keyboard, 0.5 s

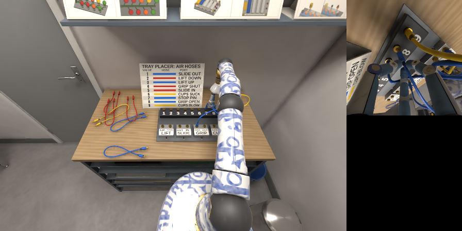R 258 636 617, -7 96 -28, 8 -27 -96, 8, tips 0 -14 146, 10 6 148, -9 5 147. Base. Head 0 50. Camera 735, 0 77 64, 100 0 0

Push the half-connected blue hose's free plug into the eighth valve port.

> d6 w10 i5 l2 x8 thumb 0 3 1 index -2 -3 -2
